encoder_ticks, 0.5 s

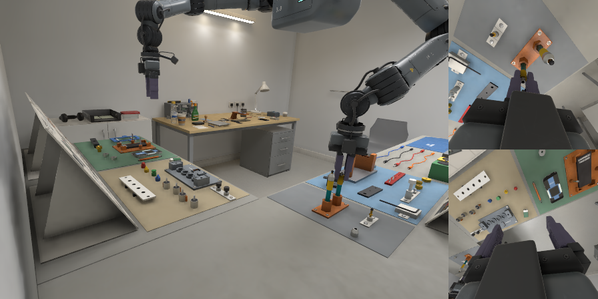R joints 83 19 -108 64 -69 3 137, 577 -161 286, 0 0 -100, 0 -100 0, 94. L joints -49 29 10 112 -46 -52 101, 120 369 101, 0 -1 -100, 72 -70 1, 14. Torso joints 730. Base. Camera 719 844 360, -40 -87 -28, -91 40 4
2994,2261,824,2775,1258,2078,3604,94,1492,2373,2166,3317,1520,1461,3193,14,730,0,0,2048

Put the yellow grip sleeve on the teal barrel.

2994,2261,824,2776,1258,2078,3604,94,1495,2373,2160,3308,1534,1465,3181,31,729,0,0,2048
